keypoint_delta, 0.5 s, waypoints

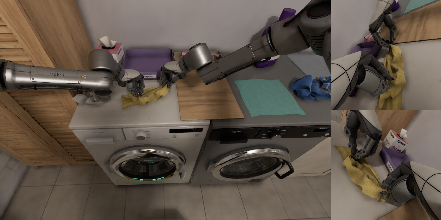R 13 500 592, -8 100 6, -75 -10 65, 0, tips 18 46 133, 25 60 135, 6 58 134, -11 54 131. L -128 502 534, 1 100 0, -64 1 -77, 0, tips 18 -46 132, 25 -60 135, 7 -60 134, -11 -57 132. Base. Head 0 49. Camera 548, 0 76 66, 100 0 0

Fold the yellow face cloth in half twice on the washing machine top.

Rt501515494i498489496m500496498r500500500 L501522499498500499499500499t501486495i498509496m500504498r500500500 B500500500
